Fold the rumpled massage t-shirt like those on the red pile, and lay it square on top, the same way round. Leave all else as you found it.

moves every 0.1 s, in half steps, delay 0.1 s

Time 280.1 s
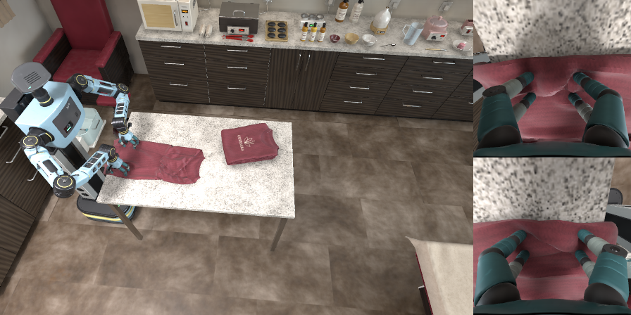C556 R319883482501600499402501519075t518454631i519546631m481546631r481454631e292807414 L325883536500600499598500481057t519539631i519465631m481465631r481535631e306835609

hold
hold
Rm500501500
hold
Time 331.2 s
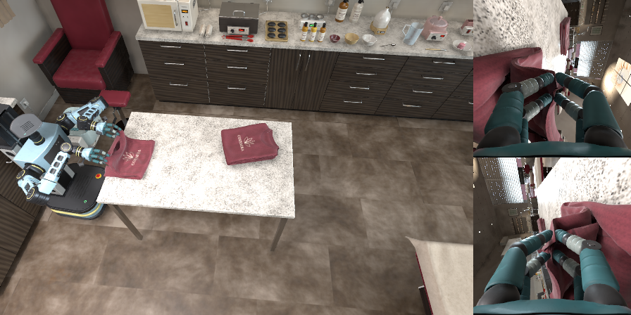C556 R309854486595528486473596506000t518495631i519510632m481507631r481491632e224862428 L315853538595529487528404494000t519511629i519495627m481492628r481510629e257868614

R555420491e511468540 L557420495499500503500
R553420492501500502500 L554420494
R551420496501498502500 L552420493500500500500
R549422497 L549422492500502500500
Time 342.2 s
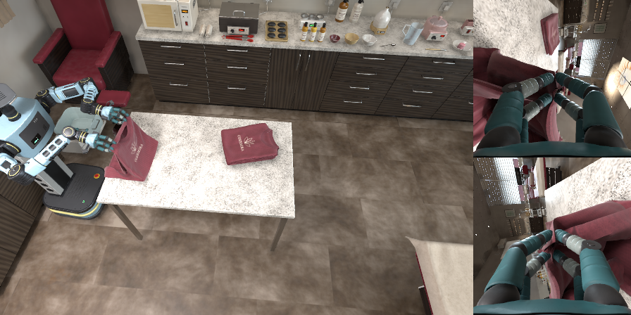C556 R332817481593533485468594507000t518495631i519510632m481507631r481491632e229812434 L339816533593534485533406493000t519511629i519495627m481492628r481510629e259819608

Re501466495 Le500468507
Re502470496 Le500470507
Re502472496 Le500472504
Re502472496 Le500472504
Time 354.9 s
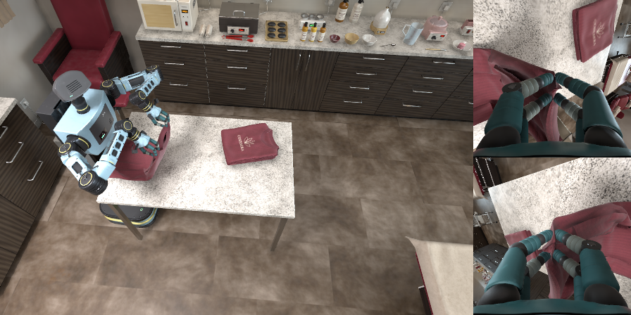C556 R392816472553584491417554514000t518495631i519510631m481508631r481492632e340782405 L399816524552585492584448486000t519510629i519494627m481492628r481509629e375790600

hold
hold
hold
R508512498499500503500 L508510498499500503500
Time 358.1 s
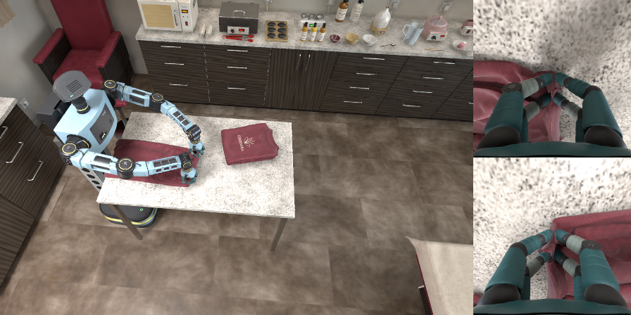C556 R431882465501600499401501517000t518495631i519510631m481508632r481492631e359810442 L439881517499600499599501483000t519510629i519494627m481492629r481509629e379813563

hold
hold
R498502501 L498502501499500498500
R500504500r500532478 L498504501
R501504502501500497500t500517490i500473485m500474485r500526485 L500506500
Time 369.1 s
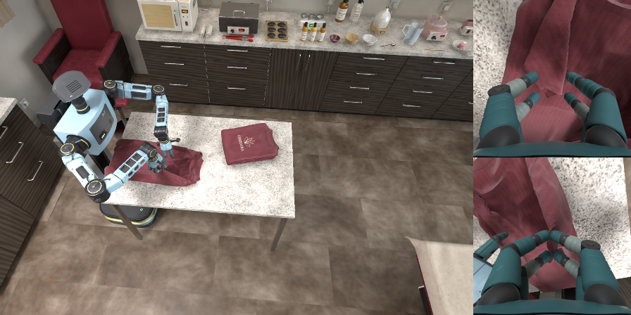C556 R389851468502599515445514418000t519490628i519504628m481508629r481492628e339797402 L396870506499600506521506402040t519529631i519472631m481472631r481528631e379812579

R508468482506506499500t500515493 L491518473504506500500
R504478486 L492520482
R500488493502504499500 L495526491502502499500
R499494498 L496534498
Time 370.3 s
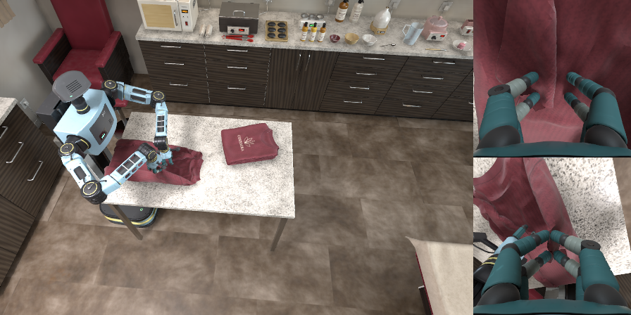C556 R390846466503598518442517420000t519491628i519504628m481508629r481492628e337796400 L395883502499600508518508402040t519529631i519472631m481472631r481528631e378817573

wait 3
L499500503t500499500i500502500m500501500r500498500
L499500505t500491498i500514497m500513497r500486497
L500500507t500483495i500526491m500526492r500474491
L498502508t500477492i500534485m500534486r500466485
L498502508t500480492i500528486m500529486r500472486
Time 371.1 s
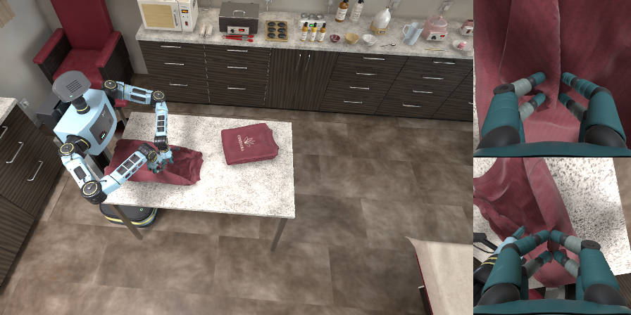C556 R390846466503598518442517420000t519491628i519504628m481508629r481492628e337796400 L395883503499600508518508402004t519513627i519493625m481491626r481508625e378817574

L496500509t500486495i500519491m500520490r500481491
L498500508r500480491
L499500510t500487496m500520490r500480490
L499500510t500486495i500517491m500522489r500479489
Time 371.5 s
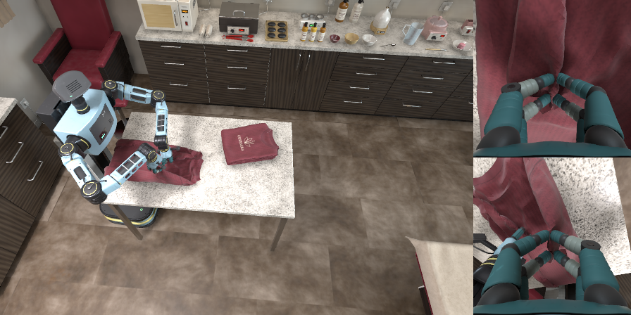C556 R390846466503598518442517420000t519491628i519504628m481508629r481492628e337796400 L395883504499600508518508402000t519511627i519496625m481491627r481507627e378817575

L497500511t500485494i500518490m500523488r500479488
Ri500477485 L498500508i500519489m500523487r500478487
Lt500485493i500520489m500524487r500477487
Lt500484493
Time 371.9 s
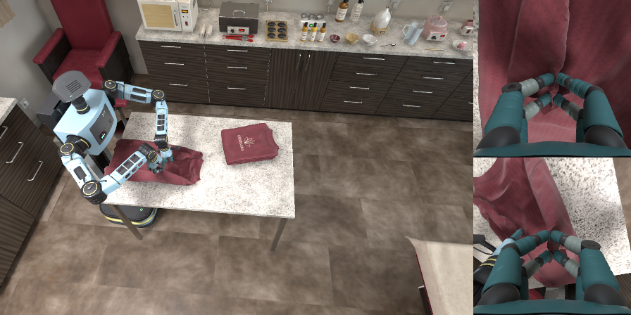C556 R390846466503598518442517420000t519491628i519504628m481508629r481492628e337796400 L394883506499600508518508402000t519511628i519495626m481492628r481508627e378817576

Lm500524486
Li500520488r500476486
Li500521487m500524485
Lt500483491
Lr500475485
hold
hold
Lm500525485
hold
L499500503
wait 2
L500490507497498499500
L500476512496496500500
L500464516493494500500
L500454521491492501500
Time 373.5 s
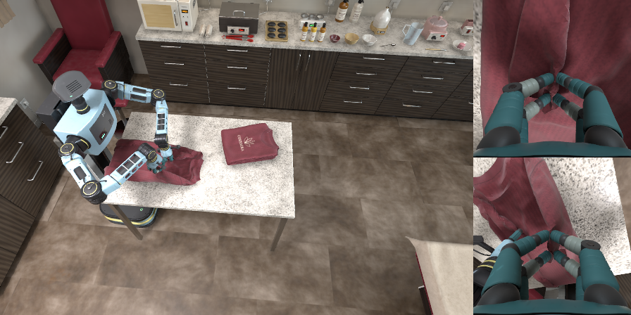C556 R390846465503598518442517420000t519491628i519504628m481508629r481492628e337796400 L395882506499600507518507402000t519511629i519495627m481492628r481508628e378817577

L500448523491490501500
L501444525489490502500
L502442527490488503500
L503438529490488503500
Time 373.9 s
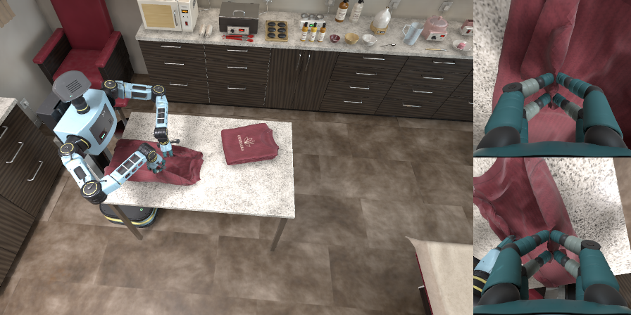C556 R390846466503598518442517420000t519491628i519504628m481508629r481492628e337796400 L395873510499600501524501403000t519511629i519496627m481492628r481508628e378813586

L503436529489488502500
L504434530489488502500
L505434529489488502500
L505436529488488503500
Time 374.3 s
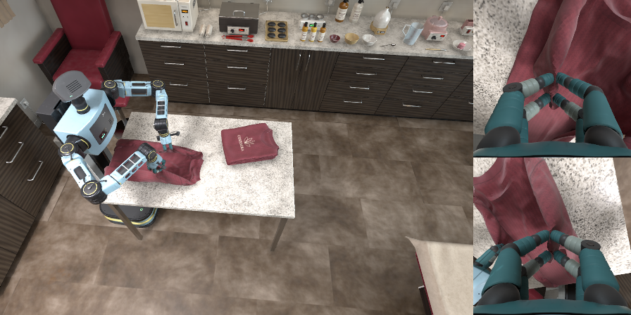C556 R390846466503598518442517420000t519491628i519504628m481508629r481492628e337796400 L396862515498600494531495405000t519511629i519496627m481492628r481508628e376810593

L505438529489488502500
L507440528490488503500r500475485
L506442527490490503500
L504448523492492502500
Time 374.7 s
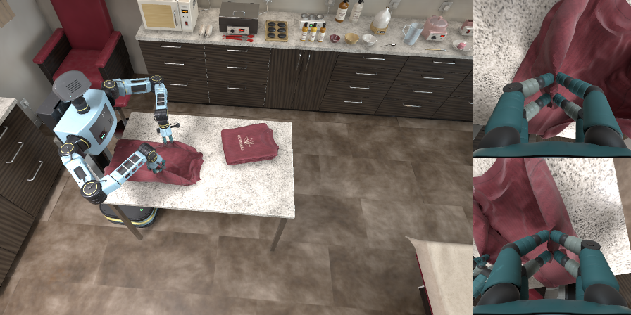C556 R390846466503598518442517420000t519491628i519504628m481508629r481492628e337796400 L397852519498599488538489408000t519511629i519496627m481492628r481508628e374806600

L502454520492492502500e491480524
L503462517494492501500
L502476511
hold
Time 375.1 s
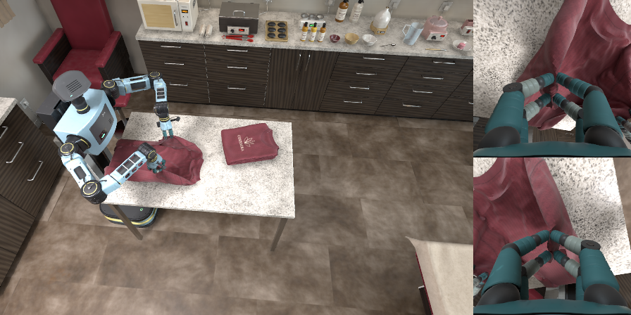C556 R390846466503598518442517420000t519491628i519504628m481508629r481492628e337796400 L398844523497599483542486410000t519511629i519496627m481492628r481508628e373803603

hold
hold
L498498501
hold
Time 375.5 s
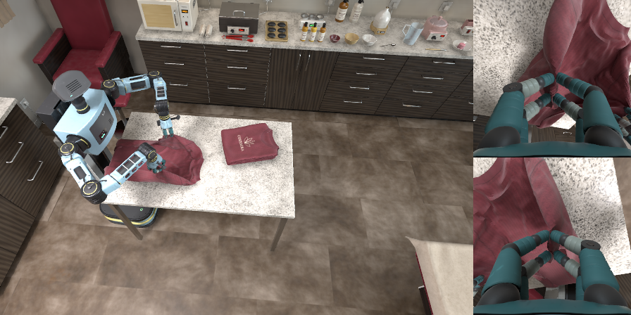C556 R390846466503598518442517420000t519491628i519504628m481508629r481492628e337796400 L398844523497598483543486411000t519511629i519496627m481492628r481508628e373803603

hold
L497496499
hold
hold
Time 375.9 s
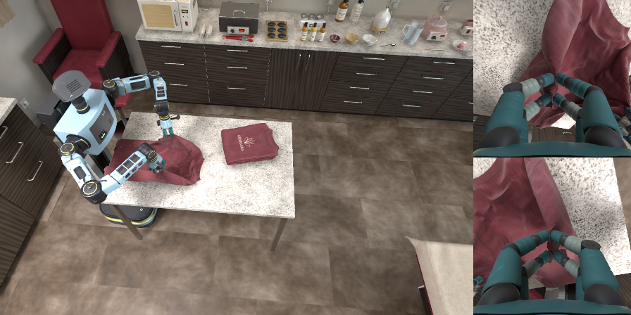C556 R390846466503598518442517420000t519491628i519504628m481508629r481492628e337795400 L398843523497598483543486411000t519511629i519496627m481492628r481508628e373803603

hold
L498500501
hold
L499500498
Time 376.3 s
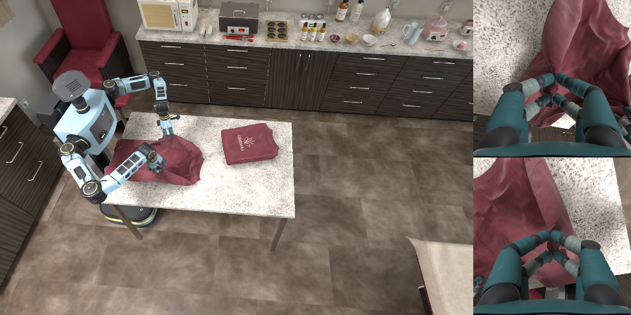C556 R390846466503598518442517420000t519491628i519504628m481508629r481492628e337795400 L398843523497598483543486411000t519511629i519496627m481492628r481508628e373803603

R497500499 L497500488498498501500
R498500497503500501500 L496500472
R498500492 L495502459496496500500
R498500489504500500500 L492504451496494500500
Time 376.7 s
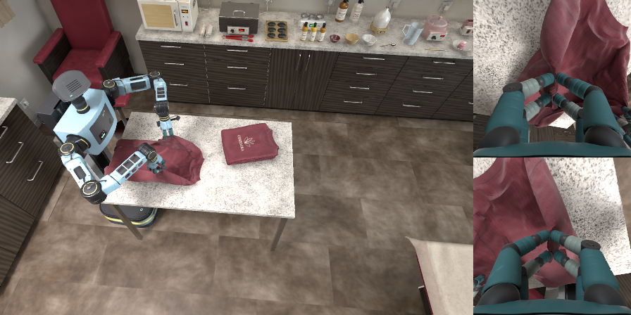C556 R390846465503598519442517420000t519491628i519504628m481508629r481492628e336796400 L398844520497598482544485411000t519511629i519496627m481492628r481508628e374803602

R498500485 L492506447494492501500
R498500485504500500500 L493510444494492501500
R498498485504500500500 L494518441494492501500
R499498487506500499500 L493526440495492503500
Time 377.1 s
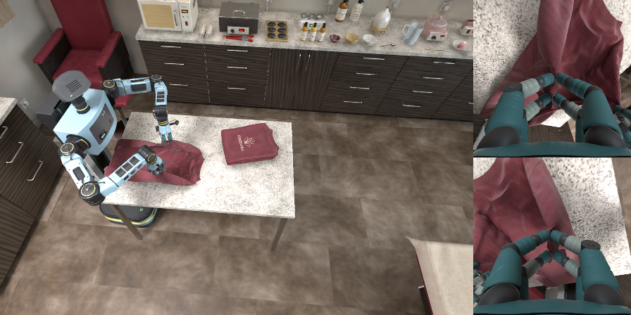C556 R390847463503598521442519421000t519491628i519504628m481508629r481492628e334796398 L397845510497598479548483414000t519511629i519496627m481492628r481508628e377805594

R497498488 L492536442493490504500
R497498488504500500500 L493544444492490502500
R496498489 L491552449492490502500
R497500490504500500500 L492558454492490502500
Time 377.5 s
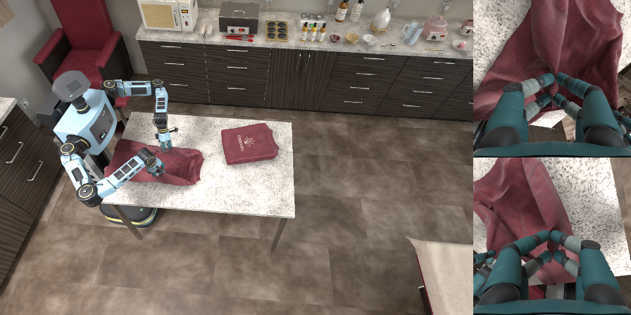C556 R390846461504597524442521421000t519491628i519504628m481508629r481492629e332796397 L396851501496597476552482417000t519511629i519496626m481492628r481508628e378808589

R497500495502500499500 L492564458492490502500
L494566462492490502500
R498498501 L494568466494490501500
L494568466494490501500
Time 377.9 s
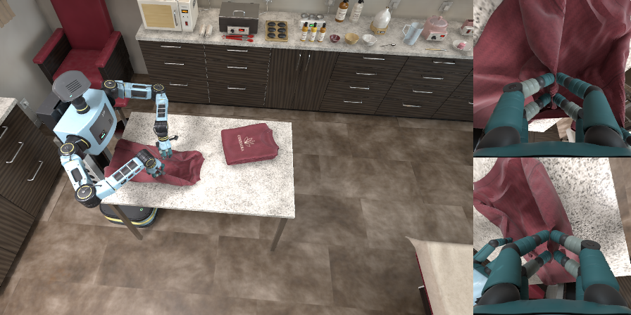C556 R390847460504597525442522421000t519491628i519504628m481508629r481492629e331797396 L395863493495596472558480421000t519511629i519496626m481492628r481508628e378814583

L495564468494490501500
L495560468491492501500
L496554472494492501500
L495548475494492501500
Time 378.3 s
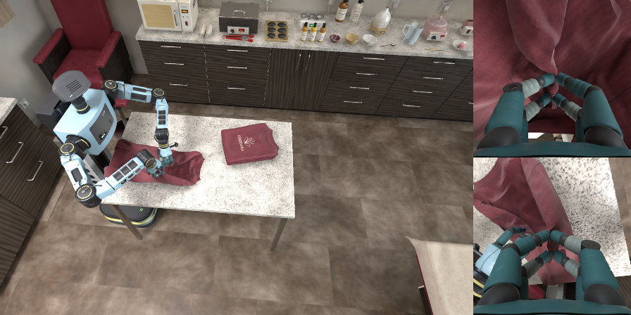C556 R390846460504597525442522421000t519491628i519504628m481508629r481492629e331797396 L395873488495595469561478424000t519511629i519496626m481492628r481508628e377818580

L494542478
L494536482496494500500
L494524490
hold
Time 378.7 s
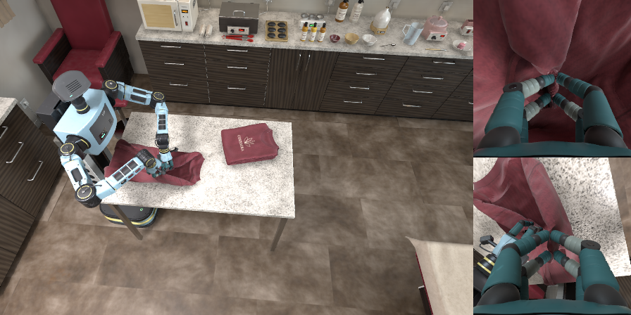C556 R390846460504597525442522421000t519491628i519504628m481508629r481492629e331797396 L394880484496594466565477427000t519511629i519496626m481492628r481508628e376823576

L497502499
hold
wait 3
L498502508
L497504515
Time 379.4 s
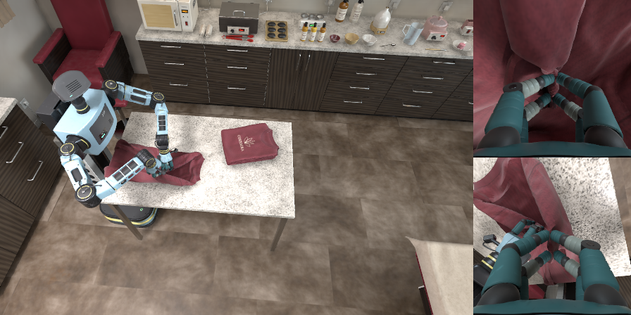C556 R390846460504597525442522421000t519491628i519504628m481508629r481492629e331797396 L394881484496594466565476427000t519511629i519496626m481492628r481508628e376823576

L498504520
L499502522t500483492i500520488
L498500517t500488495i500514493m500518491r500482491
L498500513t500501500i500497501m500501499r500499499
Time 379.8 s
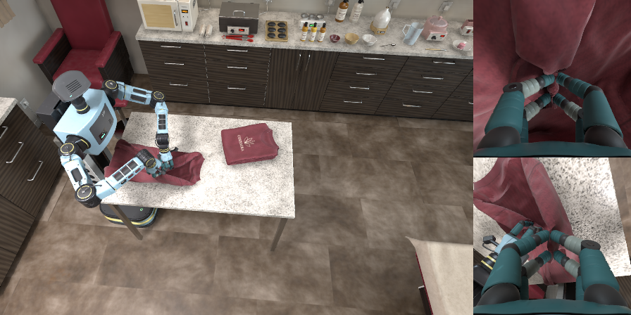C556 R390846460504597525442522421000t519491628i519504628m481508629r481492629e331797396 L394881487496594466565476428000t518511629i519496627m481492629r481508628e375823579

L501500509t500512502i500482504m500486502r500514502
L500498507t500510502i500483504m500488502r500513502
L501492509t500520501i500473503m500475502r500525502
L500484512t500506500i500486502m500491501r500509501
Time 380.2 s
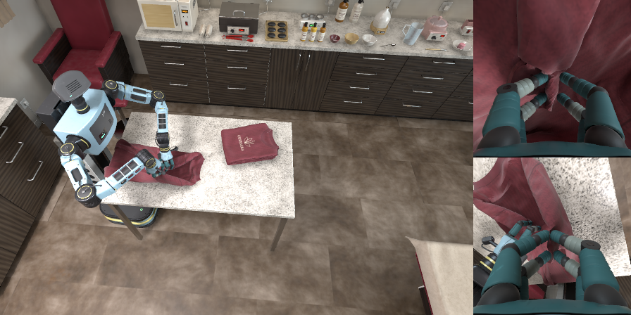C556 R390846460504597525442522421000t519491628i519504628m481508629r481492629e331797396 L394881488496594466565476428024t519522631i519482630m481480631r481520630e375823580

L503472517t500511500i500478501m500488501r500513501
L503458521t500504500i500484500m500495500r500505500
L507444528t500507500i500488500m500493500r500507500
L506436531t500504500i500498500
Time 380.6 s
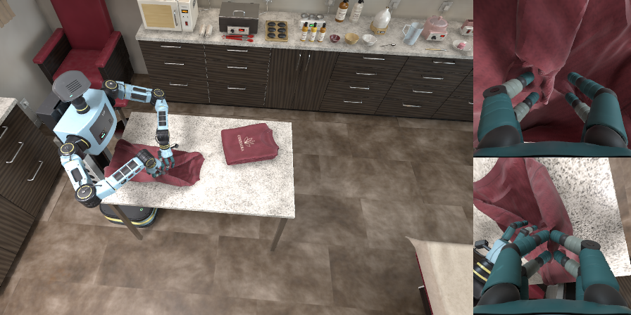C556 R390846460504597525442522421000t519491628i519504628m481508629r481492629e331797396 L395876491496594466565476428051t519531631i519464631m481469631r481531631e375822582

L509446536501496502500i500503500
R498498504 L509458539504490502500t500502500m500498500r500502500
R501500513500502500500 L512468544508484502500
R503500526 L516470551511482503500
